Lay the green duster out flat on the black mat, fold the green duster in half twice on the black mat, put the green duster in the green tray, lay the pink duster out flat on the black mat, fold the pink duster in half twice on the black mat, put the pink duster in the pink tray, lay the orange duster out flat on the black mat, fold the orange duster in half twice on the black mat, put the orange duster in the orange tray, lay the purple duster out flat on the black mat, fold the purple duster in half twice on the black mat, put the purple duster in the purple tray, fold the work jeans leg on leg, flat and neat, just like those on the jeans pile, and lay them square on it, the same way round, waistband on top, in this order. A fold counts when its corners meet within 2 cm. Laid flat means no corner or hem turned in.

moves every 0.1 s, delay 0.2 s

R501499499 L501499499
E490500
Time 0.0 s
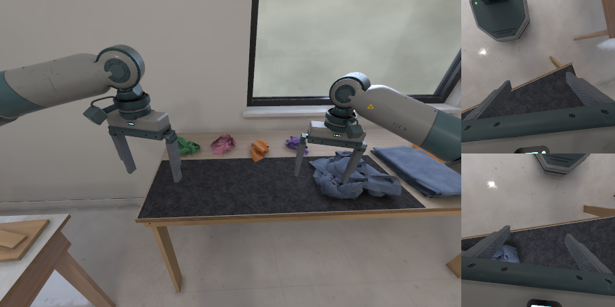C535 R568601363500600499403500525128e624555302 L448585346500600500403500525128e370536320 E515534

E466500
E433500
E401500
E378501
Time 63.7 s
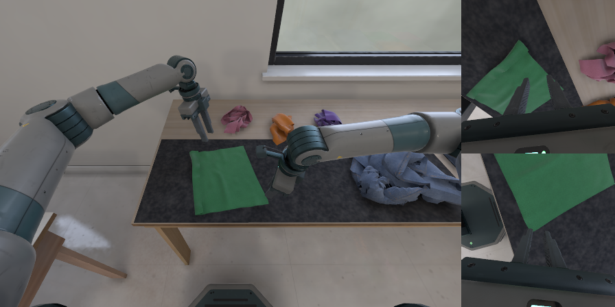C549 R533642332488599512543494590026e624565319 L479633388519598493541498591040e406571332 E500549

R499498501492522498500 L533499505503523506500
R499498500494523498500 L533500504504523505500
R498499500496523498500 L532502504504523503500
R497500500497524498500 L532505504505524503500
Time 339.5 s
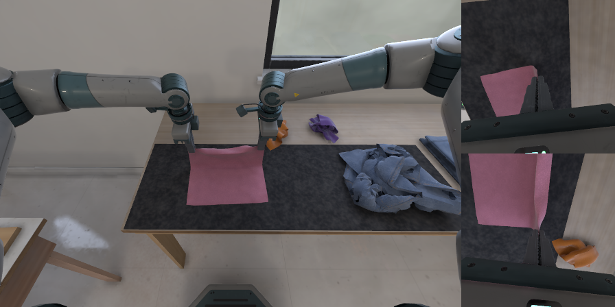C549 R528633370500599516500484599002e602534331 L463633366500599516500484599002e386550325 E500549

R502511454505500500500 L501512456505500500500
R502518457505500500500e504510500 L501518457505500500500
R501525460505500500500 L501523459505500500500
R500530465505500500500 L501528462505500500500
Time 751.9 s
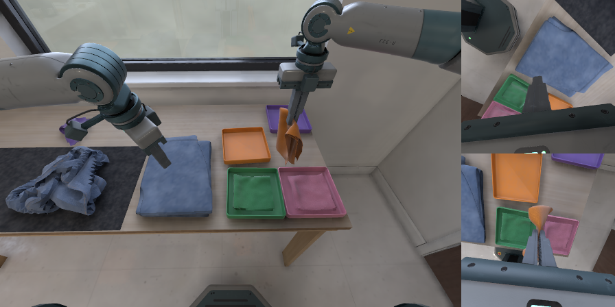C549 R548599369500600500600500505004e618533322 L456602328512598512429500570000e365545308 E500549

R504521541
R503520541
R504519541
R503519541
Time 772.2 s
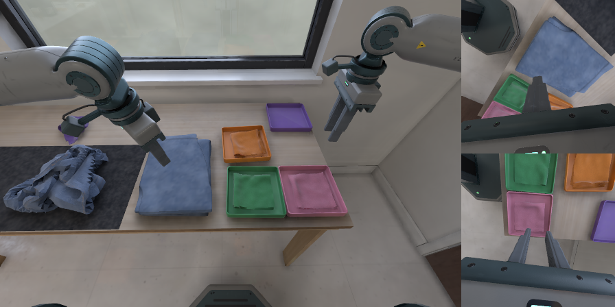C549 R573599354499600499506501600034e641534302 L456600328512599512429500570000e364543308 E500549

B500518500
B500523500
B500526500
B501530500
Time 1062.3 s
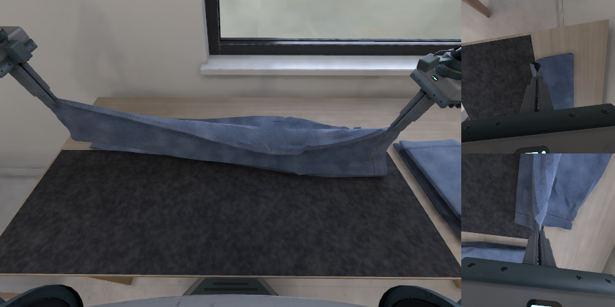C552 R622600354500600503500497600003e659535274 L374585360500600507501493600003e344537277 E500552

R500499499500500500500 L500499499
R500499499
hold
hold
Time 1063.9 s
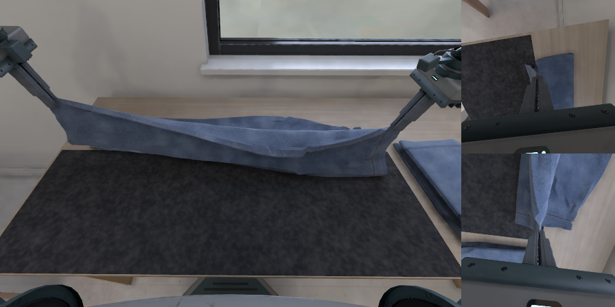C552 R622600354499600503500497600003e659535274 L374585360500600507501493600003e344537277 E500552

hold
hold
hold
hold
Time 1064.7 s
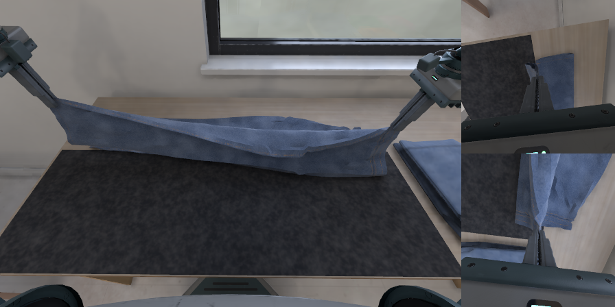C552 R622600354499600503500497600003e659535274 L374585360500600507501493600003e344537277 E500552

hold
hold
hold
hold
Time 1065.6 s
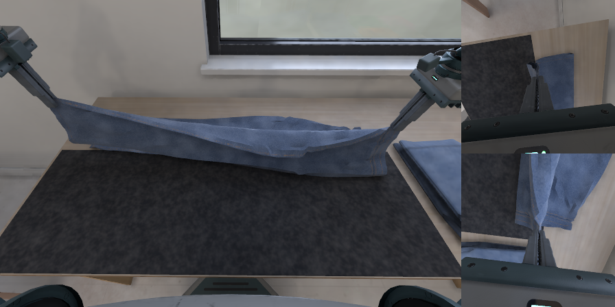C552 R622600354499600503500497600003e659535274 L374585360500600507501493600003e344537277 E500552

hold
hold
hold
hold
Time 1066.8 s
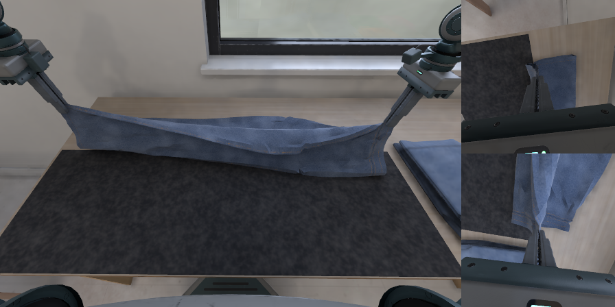C552 R622604362499599490500510599003e652533288 L374597365500600500500500600003e347539285 E500552

R501519522489500499500 L501523531494500500500
R500520520490500499500 L501523532494500500500e530504542
R499521520491499499500 L502524532495500501500
R499522519492499499500 L502525530495500501500
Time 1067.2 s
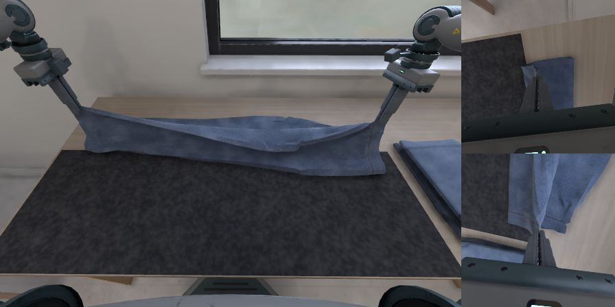C552 R622610370499597477500523597003e643535301 L374605375501600493500507600003e354542296 E500552

R499523518493500500500 L501526529496500501500
R500523516494500499500 L500529528496500501500
R500524514494500499500 L499531526497500501500
R500525513495500499500 L498532523497500501500
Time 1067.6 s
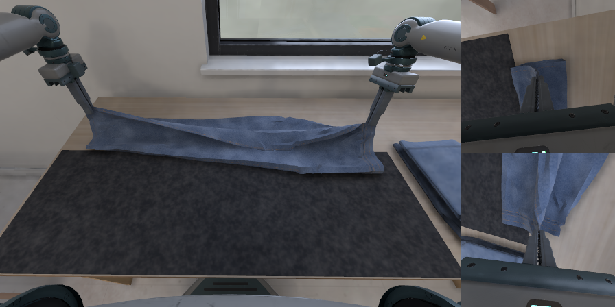C552 R622618376499595469500531595003e634539312 L374614385500599487500513599003e364545308 E500552

R500527512496500500500 L498534520
R500528511497500500500 L499534517498500500500
R500525507 L499531512
R500519504499499499500 L500524507
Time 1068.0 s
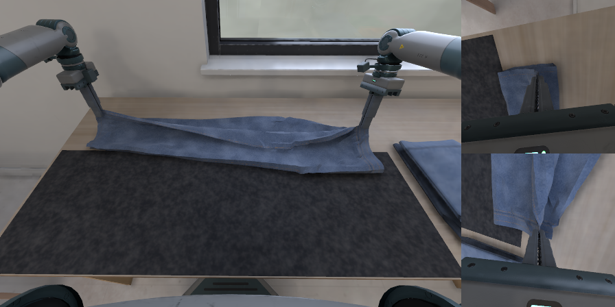C552 R622627380499593463500537593003e625546319 L374625392500599484499517599003e374551317 E500552

R500511501 L500515503
hold
R500501499
hold
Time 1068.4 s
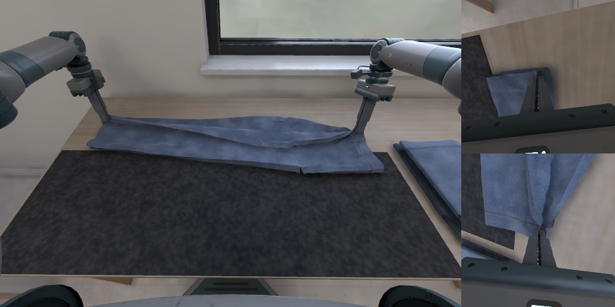C552 R622632381500593462500538593003e623549321 L374631394501598483500517598003e378555320 E500552

hold
hold
hold
R500498501500500500517
R500498504
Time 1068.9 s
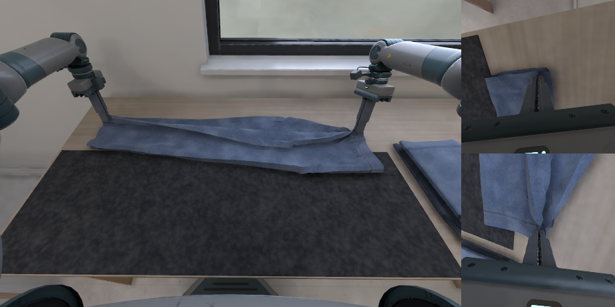C552 R622632381500593462500538593003e622550322 L374631394500599483500517599003e378555320 E500552

R500498504
hold
hold
hold
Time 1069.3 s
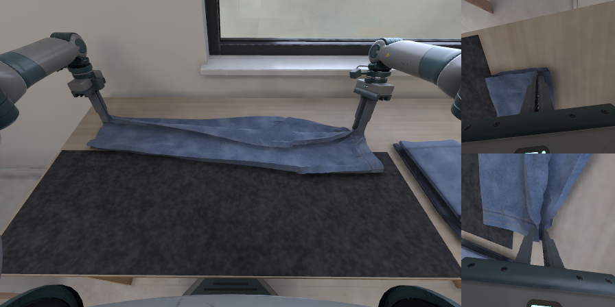C552 R622632383500593462500538593020e620550323 L374631394500599483500517599003e378555320 E500552

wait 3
R500497508500500500524
R500493517
R498482523501500500500
R495471523503500500500
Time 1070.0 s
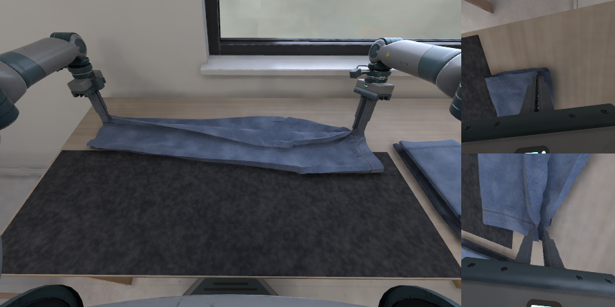C552 R622631384500593462500538593038e617551325 L374631394500599483499517599003e378555320 E500552

R492465515506500500500
R489466505509500500500
R487469497510500500500e534467477
R481469492512500500500
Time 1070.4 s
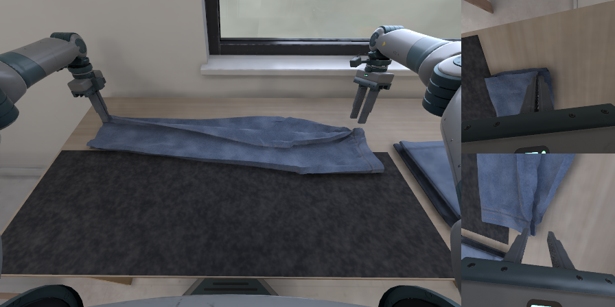C552 R621623391500594465500535594044e613547327 L374632394500599483500517599003e378555320 E500552

R473468490513500500500
R465470486515500500500
R460474482517501501500
R457482480518501501500
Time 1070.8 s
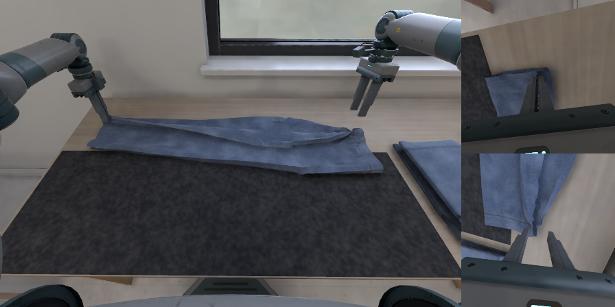C552 R614614390501598478500522598044e626536317 L374632394500599483499517599003e378555320 E500552

R454490480518500501500
R453496480518500501500e521492475
R453499480517500502500 Le506500505
R453499478517500502500
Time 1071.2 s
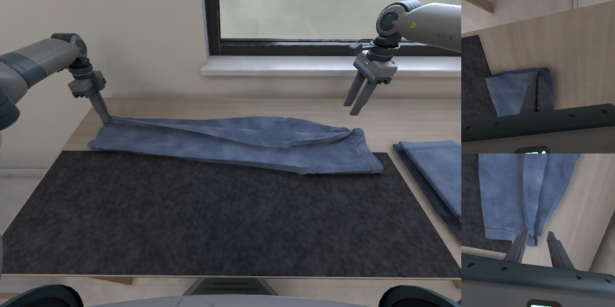C552 R601609384501600497500503600044e637531307 L374632394500599483499517599003e378555321 E500552

R453499477516500502500
R453499476516500501500
R454499477515500501500
R454499478515500501500
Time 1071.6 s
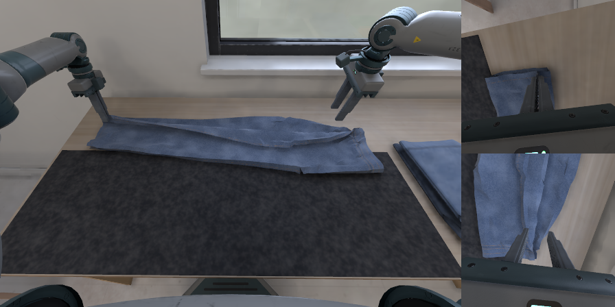C552 R587608378500599516500484599044e642529301 L374631394500599483500517599003e378554321 E500552

R454499478514499501500
R454499477514499501500
R455499476514499501500e489498512
R456500475514500501500
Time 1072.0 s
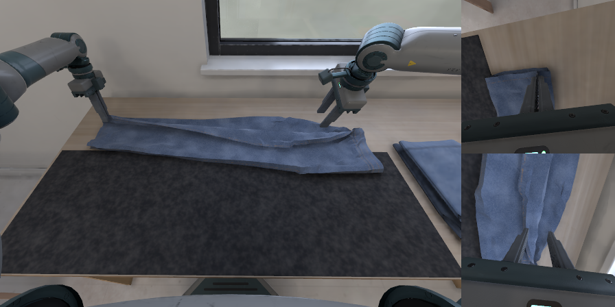C552 R572608371500595532500468595044e641529302 L374631394500599483500517599003e379554321 E500552

R457501474513500501500
R455502474513500500500
R455503474513500500500e469503532
R460502478511500500500
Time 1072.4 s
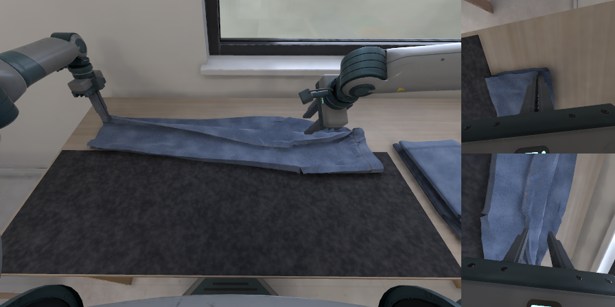C552 R559608364500589546500454589044e636529307 L374631394500599483500517599003e379554321 E500552

R469502482508500501500
R481501488
R491500493
hold
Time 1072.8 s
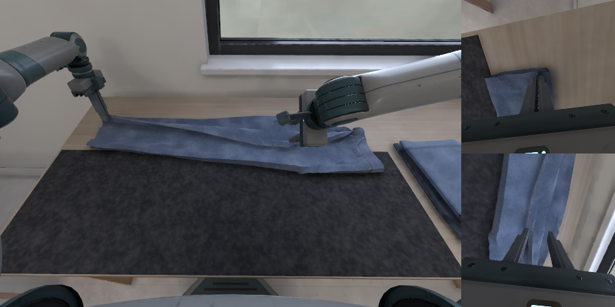C552 R547609357500583556500444583044e628529315 L374631394500599483500517599003e379554321 E500552

hold
hold
R498505499501500500492
R496511500502500500500
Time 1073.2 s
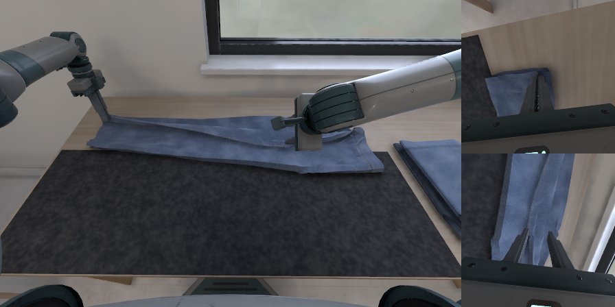C552 R545609356499582557500443582044e627530316 L374631394500599483499517599003e379554321 E500552

R492520502504500500500
R490525504505500500500
R488529505506499500500e482527517
R487531504506500500500
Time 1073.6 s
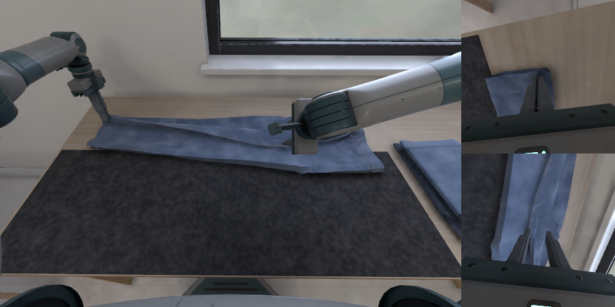C552 R543614357500581559500441581036e624534319 L374631394500599483499517599003e379554321 E500552

R487532503506500500500
R487531502505500500500
R489527501505500500500
R491520500
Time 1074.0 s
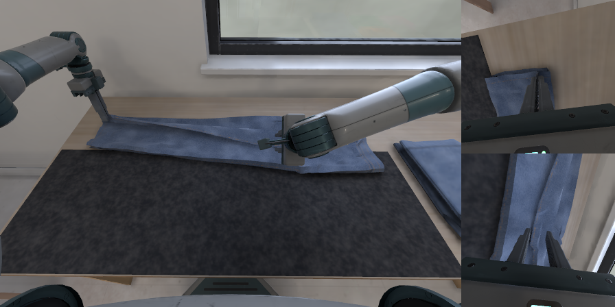C552 R539624358500577564500436577036e618543325 L374631394500599483500517599003e379554321 E500552

R494512499
hold
hold
hold
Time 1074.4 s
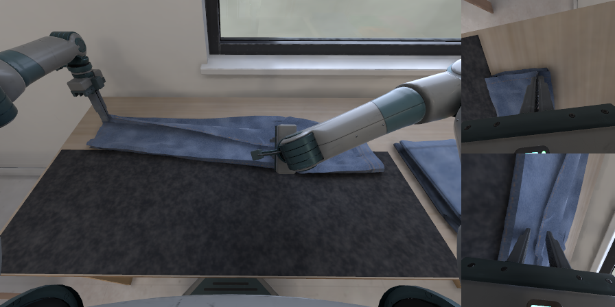C552 R537629358500575566500434575036e615549327 L374631394500599483500517599003e379554321 E500552

hold
R501503504496500500494
R502506508492500500500e504490498
R503507512490500500500
R503505514491500500500
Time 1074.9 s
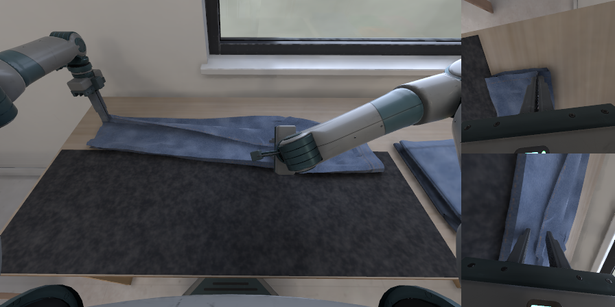C552 R537630359500576565500435576030e615549327 L374631394500599483499517599003e379554321 E500552

R503504516494500501500
R502501518
R502501520
R502501520
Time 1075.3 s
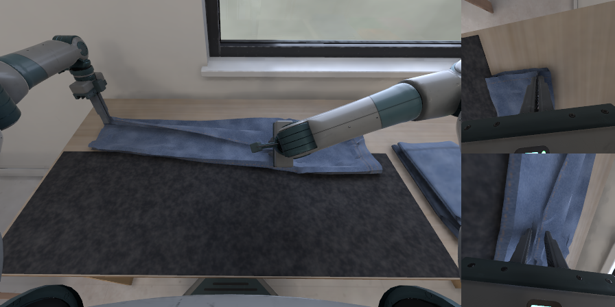C552 R537634364500582558500442582030e616548326 L374633395501599483499517599003e379555321 E500552

R502501515
hold
hold
hold
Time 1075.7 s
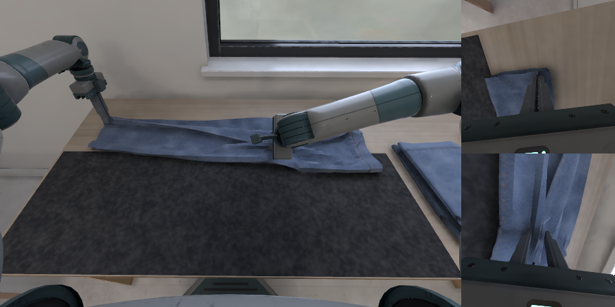C552 R537634369499582557501443582030e616547326 L374633395500599483500517599003e379555321 E500552

hold
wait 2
R501500495
R501501490
R501501485
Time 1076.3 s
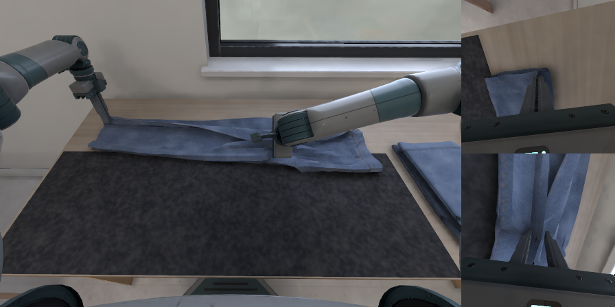C552 R537634370499582557501443582030e616548326 L374633394500599483500517599003e379555321 E500552

R501501482
R500501481
R500501481
hold
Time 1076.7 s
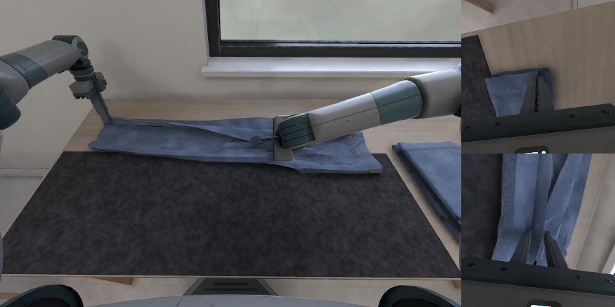C552 R537634366499582558501442582029e617549326 L374633394500599483500517599003e379555321 E500552

R501502490
hold
hold
hold
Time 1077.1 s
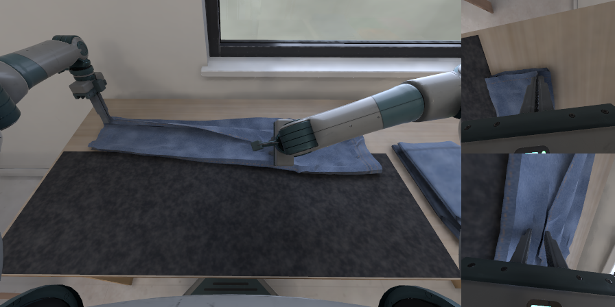C552 R537634363499582558501442582029e617549326 L374633394500599483499517599003e379555321 E500552

hold
R501497497495500499511
R501492498490500499500
R502491497483499499500e500474498
